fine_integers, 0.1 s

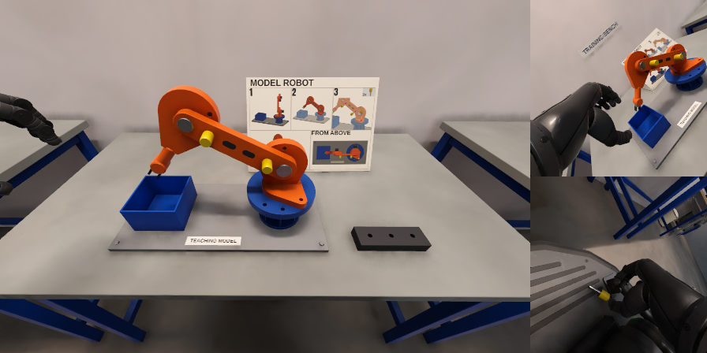R 93 -118 309, -13 -8 -99, 54 -84 0, 30, tips 15 24 124, 24 69 125, 7 70 125, -10 40 66, -21 39 59. L 389 305 1086, 39 -18 -90, -82 39 -43, 60, tips 15 -9 124, 21 -84 125, 5 -84 125, -12 -85 121, -27 -87 109. Base. Head 0 29. Camera 193 2 1230, 75 0 -66, 0 -100 0
9346,-11832,30943,29691,8642,-2341,3023,1491,2439,12444,2372,6928,12516,667,6997,12488,-956,4044,6602,-2145,3949,5949,38948,30512,108576,-15234,24125,-5341,6011,1528,-892,12385,2068,-8382,12508,451,-8425,12477,-1239,-8478,12129,-2728,-8705,10947,0,0,0,-17,5002

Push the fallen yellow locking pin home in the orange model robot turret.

9338,-11842,30943,29691,8640,-2341,3027,1470,2419,12462,2374,6983,12517,672,7055,12493,-954,4036,6599,-2126,3948,5951,38950,30500,108578,-15226,24120,-5331,6002,1536,-902,12387,2065,-8398,12508,450,-8408,12474,-1243,-8500,12129,-2699,-8636,10943,5,2,1,-17,5006
